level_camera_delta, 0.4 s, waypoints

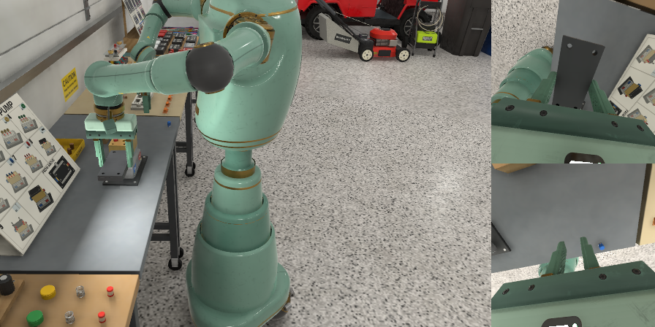R -355 611 1505, 0 100 0, -3 0 100, 27. L -303 514 909, 0 100 0, -100 0 -4, 58. Base. Camera 1567, 2 49 87, 100 -4 0

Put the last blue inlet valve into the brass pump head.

R558545565500500500500 L500499500500500500475 B500500500
